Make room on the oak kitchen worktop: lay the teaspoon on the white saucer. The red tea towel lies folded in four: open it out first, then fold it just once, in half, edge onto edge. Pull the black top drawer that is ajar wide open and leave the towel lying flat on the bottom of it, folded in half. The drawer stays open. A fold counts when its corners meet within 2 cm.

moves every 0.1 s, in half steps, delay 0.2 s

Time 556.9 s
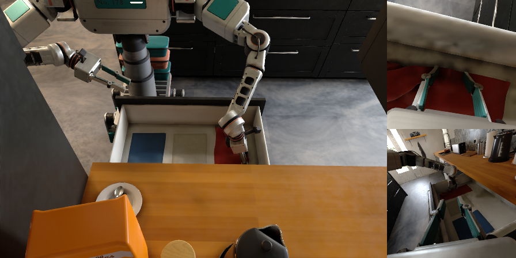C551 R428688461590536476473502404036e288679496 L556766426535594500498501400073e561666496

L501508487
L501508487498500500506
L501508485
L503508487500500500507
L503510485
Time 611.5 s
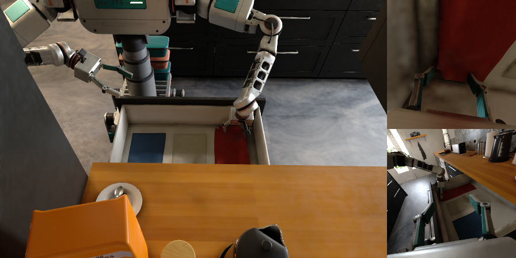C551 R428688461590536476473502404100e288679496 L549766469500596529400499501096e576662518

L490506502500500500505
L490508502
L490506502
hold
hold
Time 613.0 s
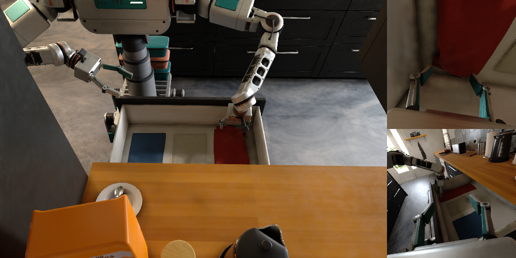C551 R428688461590536476473501404100e288679496 L546759468500596529400499500107e576660519

L467462424492418494503
L463464414492410494500
L461464409492408494500
L463470408492406494500
L463476406492408494504
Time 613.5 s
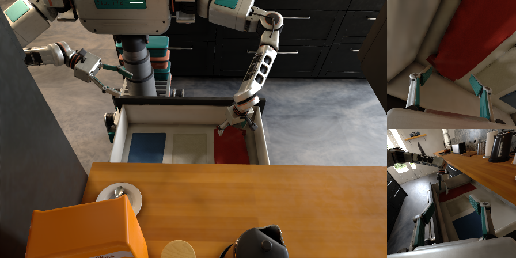C551 R428688461590536476473502404100e288679496 L540750454490597522414502449107e574657514

L460488403492410494500
L457502397492416494500
L456518393493420496500e457506434
L455532391495424495500
L455540391495426497500
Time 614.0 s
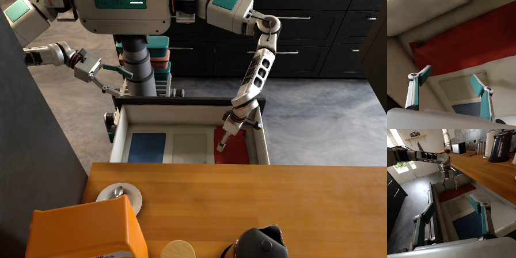C551 R428688461590536475473501404100e288679496 L532748435485598510457502410111e569657504

L456546393495430495500
L460544403495436495500
L465538416495444495500
L476526442495462497500
L486514468496478499500
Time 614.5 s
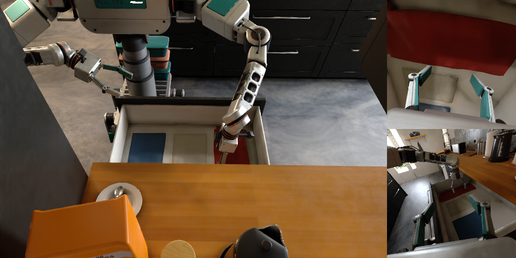C551 R428688461590536475473502404100e288679497 L524755417485599501498501400111e559660493

hold
hold
hold
hold
L504518491500500500509
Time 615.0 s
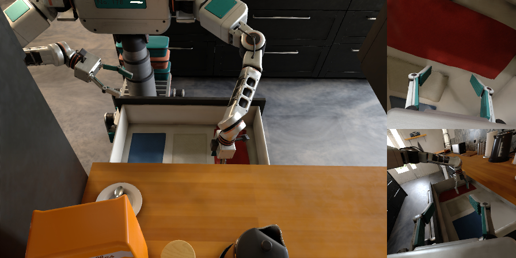C551 R428688461590536476473502404100e288679497 L521757411485599497511499401111e554662488

L506534484500498500500
L505546480
L504546481
L503540487500498500500
L501534494
L501530498
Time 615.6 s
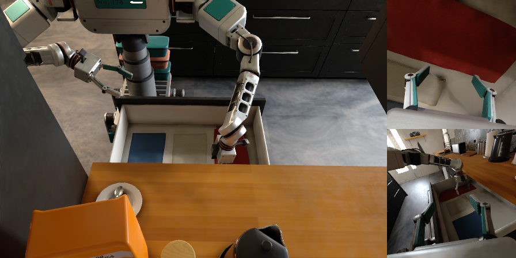C551 R428688461590536476473502404100e288679497 L522763409485599498512499401120e551666486

L500528500
hold
L500512500
hold
hold
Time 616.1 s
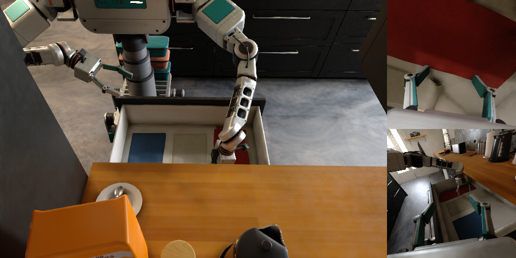C551 R428688461590536476473501404100e288679497 L522768408485599498513499401120e548669485

hold
hold
L502510500500500500505
L501512496500500500509
L501514494
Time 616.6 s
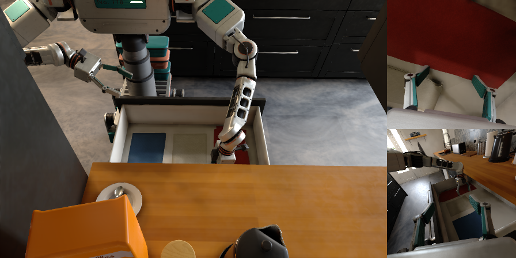C551 R428688461590536476473502404100e288679497 L522768408485599498513499401120e548669485

L500510492498500500504
L500510492
L500508492498500500503
L500510492
L500510492
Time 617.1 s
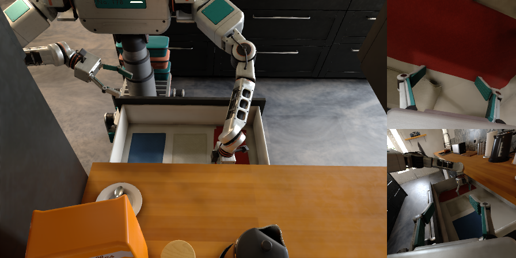C551 R428688461590536476473502404100e288679497 L522769407485599498513500401135e546670484

hold
hold
hold
hold
hold
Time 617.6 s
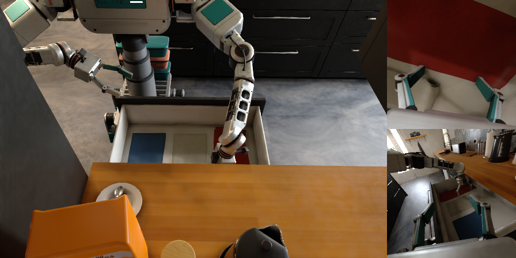C551 R428688461590536476473501404100e288679497 L522770406485599498513500401140e544671483

L502504500493500498500
L502500500489500498500e526486512
L502496500485500497500
L500494500483500498490
L501494504487500499491
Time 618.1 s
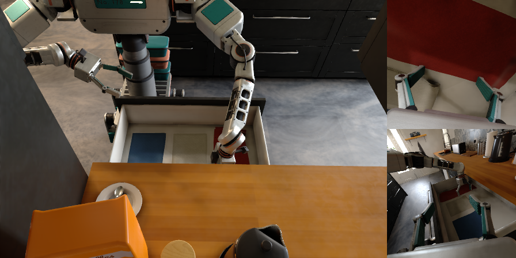C551 R428688461590536476473502404100e288679497 L522769406486599496513498401140e545671483

L500494508490500500486
L500500510
L500498510496500499500
L502502508502500500500
L501508504508502500500
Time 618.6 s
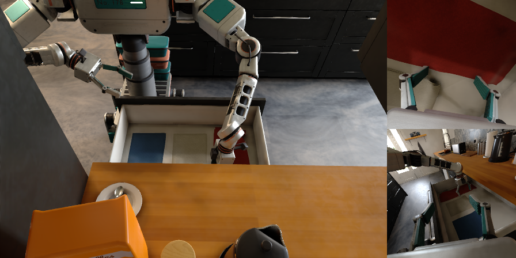C551 R428688461590536476473502404100e288679496 L522768407486599490513492401125e551668487

L500512500513502501500
L500514500513502501500
L502512500509500502500
L502510500504500501504
L502510500
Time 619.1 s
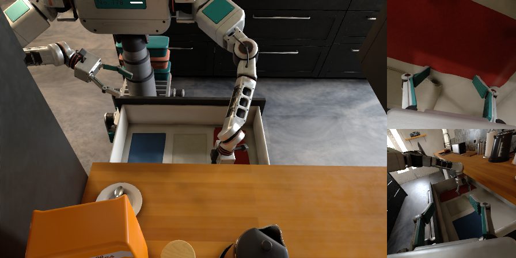C551 R428688461590536476473501404100e288679496 L522768407486599497512498401124e547669484

L501512498502500500509
L501512496
L499510494500500500500
hold
hold
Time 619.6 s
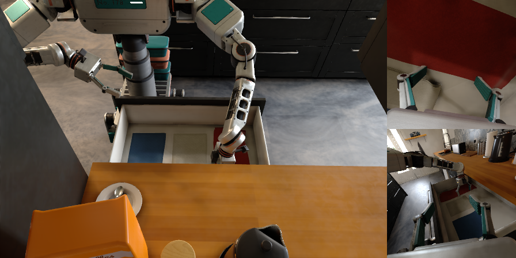C551 R428688461590536476473502404100e288679496 L522769406486599498513500401135e546670483

L500508498
hold
hold
L500484498
L500460500
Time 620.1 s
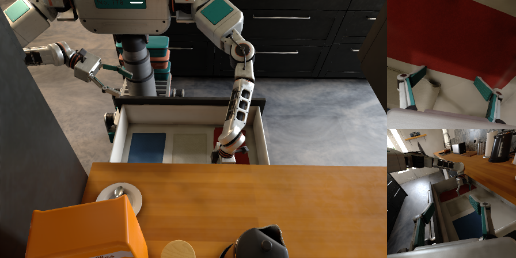C551 R428688461590536476473501404100e288679496 L522769406486599498513500401135e545670483

L505436511498500499500
L511424528499500496500
L523430560500502492500e569442547
L532444591503504487500e579442563
L542454615504504485500e585444578
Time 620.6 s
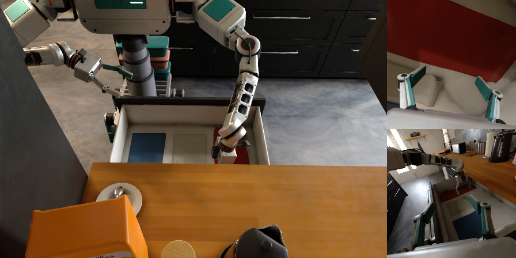C551 R428688461590536476473502404100e288679496 L524759409488599497512499401135e552663487

L546458629504504483470
L547460633504504483500
L547460633506504482460
L547460633506504482500
L546462629506504482480
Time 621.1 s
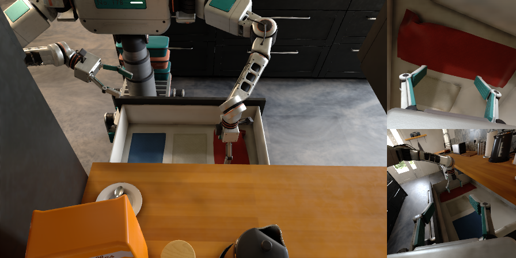C551 R428688461590536476473502404100e288679496 L531751430498600498510498401122e566655500

L540466616504504483500
L533472595505502486500
L523482562504502491500
hold
hold
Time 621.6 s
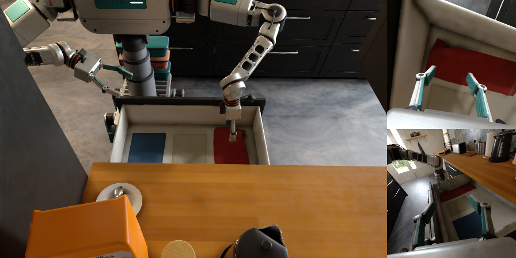C551 R428688461590536476473502404100e288679496 L539744452508600499508499400090e577651518

hold
hold
L500500500
L504502499501500498497
L525510500502504489500
L549520500501510477494
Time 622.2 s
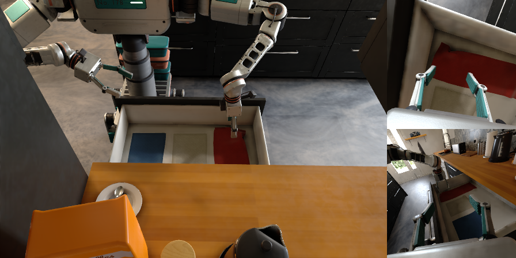C551 R428688461590536476473502404100e288679496 L541744455510600500507500400090e578650521

L574528501500516467500
L588534499499520463497e496506491
L588540499501520461500
L580546499500518465500
L555554499500514473500
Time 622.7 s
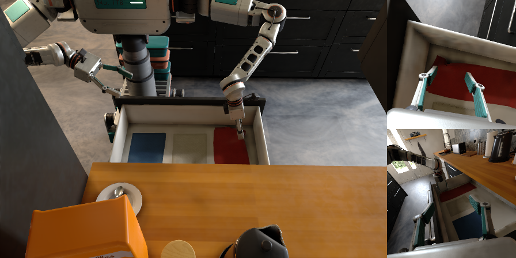C551 R428688461590536476473502404100e288679496 L553749455528596499498500400081e577652519

L533558500
L515554501
L506548501
L500540500
L500536500
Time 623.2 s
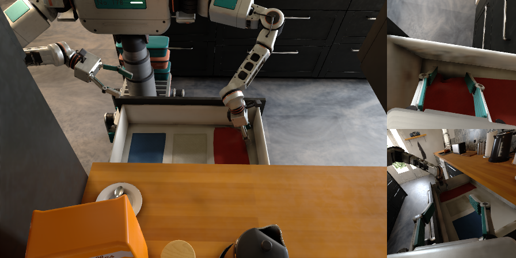C551 R428688461590536476473502404100e288679496 L561758454539592497492500400081e576655516

L500536500
L500534502
L500524500
hold
hold
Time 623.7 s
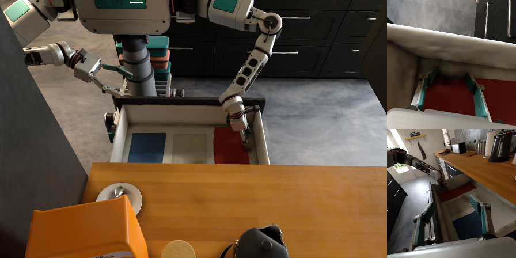C551 R428688461590536476473502404100e288679496 L561765454539592497492500400081e574657514

hold
hold
L500508502
L500508502500500502504
hold
L501510504500500502506
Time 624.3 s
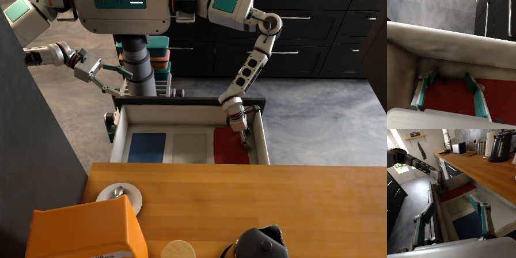C551 R428688461590536476473502404100e288679496 L561766454539592497491500400081e574658514

L501508506
L502508508500500500503
L502508510
L502508510502500500504
L503508512
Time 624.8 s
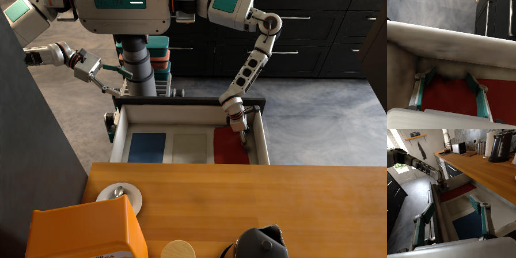C551 R428688461590536476473502404100e288679496 L561766455539592497491500400092e574658514

L502508510
L502508510502498500497
hold
L501508506502500500509
hold
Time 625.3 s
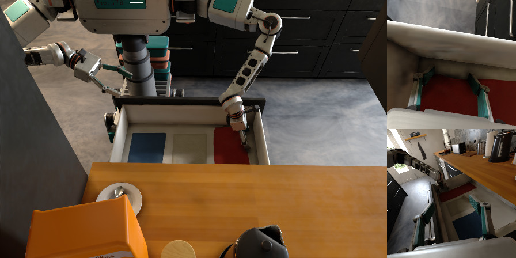C551 R428688461590536476473502404100e288679496 L561766456539592496491500400098e575658515

hold
hold
hold
hold
L501490504
L501472504
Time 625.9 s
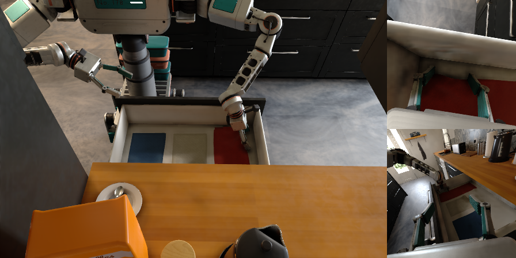C551 R428688461590536476473502404100e288679496 L561766456539592496491500400097e575658515

L500454502
L498440499500498502500
L483436498501496506500
L468438495501494514473
L447438492501492520500
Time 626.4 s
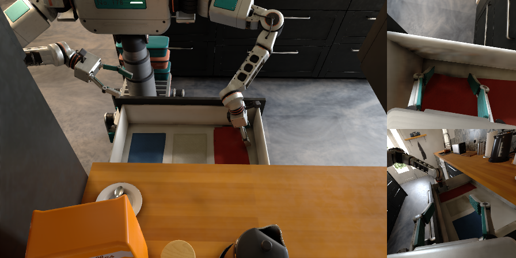C551 R428688461590536476473502404100e288679496 L561760456539592497492500400097e576656517

L432438492500492527463e503474505
L428444491500492527500
L436454491502492524500
L457470494502494518500
L477484497
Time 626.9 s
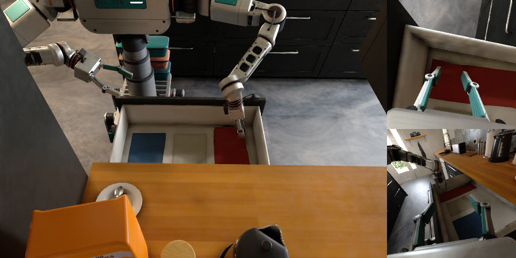C551 R428688461590536476473502404100e288679496 L550748455526597499496500400060e577652519

hold
hold
hold
hold
L500470500
L502436501
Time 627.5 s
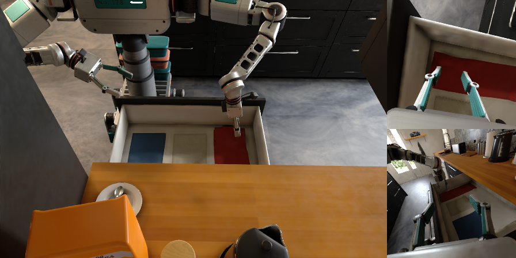C551 R428688461590536476473502404100e288679497 L546745455520598500498500400060e577650519

L504398501
L510374506
L519364512
L533362519
L555372530
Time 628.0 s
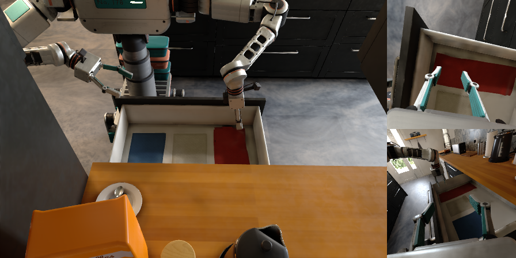C551 R428688461590536476473502404100e288679497 L547730455520598499498500400060e579647523

L573384538
L589394546
L599402550
L603406553
L603410553
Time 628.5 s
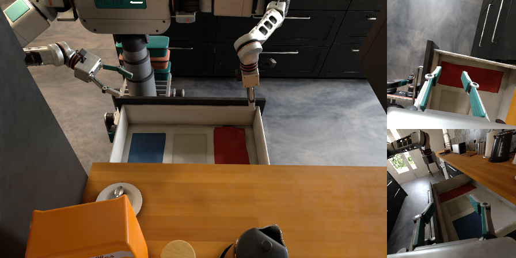C551 R428688461590536476473502404100e288679497 L559706461519598499498499400060e583644536

L592422548
L576436541
L552458527
hold
hold
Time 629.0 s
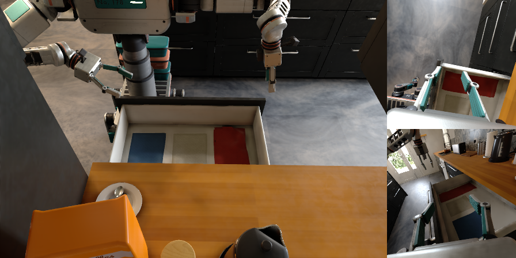C551 R428688461590536476473502404100e288679497 L577690470519598499498500400060e584646550

hold
hold
hold
hold
hold
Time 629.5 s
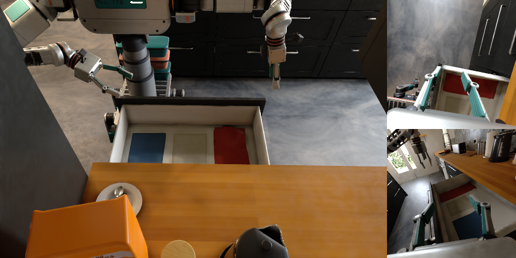C551 R428688461590536476473502404100e288679497 L579689471520598500498500400060e584646550

hold
hold
hold
hold
hold
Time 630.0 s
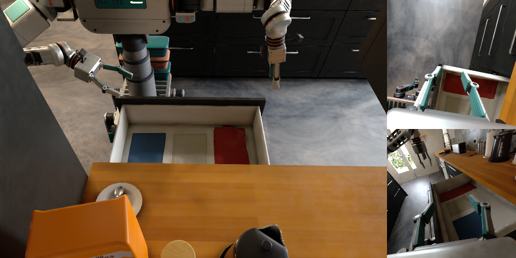C551 R428688461590536476473502404100e288679497 L579689471520598500498500400060e584646550

done
